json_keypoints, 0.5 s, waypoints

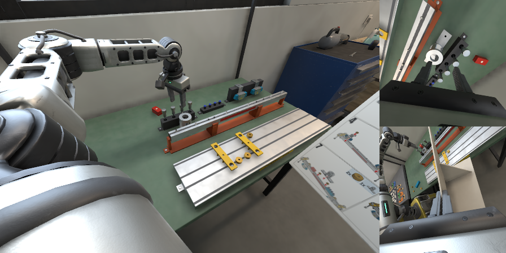R 508 -234 384, -8 70 -71, 77 -42 -49, 3. L 450 450 164, 12 3 -99, -5 100 3, 52. Base. Head 43 43. Camera 101 56 508, 54 50 -68, 68 -73 0
{"right": {"points": [517.3, -317.4, 469.9, 499.5, -229.1, 389.7, 517.0, -238.6, 378.7]}, "left": {"points": [435.6, 446.0, 283.1, 448.2, 486.0, 165.1, 451.9, 414.2, 163.1]}, "base": [0.0, 0.0, 0.000], "head": [0.749, 0.749]}

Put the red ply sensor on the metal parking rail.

{"right": {"points": [517.2, -317.4, 470.4, 500.1, -229.5, 389.9, 515.5, -237.8, 380.0]}, "left": {"points": [446.2, 557.0, 269.8, 429.5, 598.9, 153.0, 484.2, 552.2, 150.5]}, "base": [0.0, 0.1, 0.000]}
